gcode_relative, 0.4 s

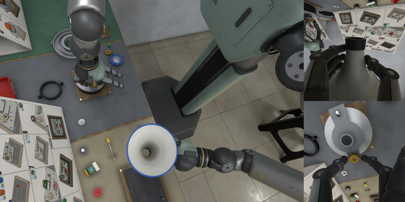R 519 -22 88, 0 0 -100, -98 21 0, 28, tips 0 -24 145, 23 100 131, 0 22 146, -23 102 129. L 427 282 174, 89 -44 -12, 45 89 3, 38, tips 0 29 145, 23 -25 146, 0 -26 146, -23 -33 146. Base. Camera 550 296 766, -30 -26 -92, -92 35 20

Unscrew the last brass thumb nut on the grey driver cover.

T1 G91 G1 X0.5 Y0.4 Z-0.6 A0.1 B-0.2 C-45.3 S28.6
T1 M100 (index) 0.0 1.1 -1.1
T1 M100 (ring) 0.0 1.0 -1.4
T2 G91 G1 X0.0 Y0.0 Z0.0 A0.0 B0.0 C0.0 S23.2
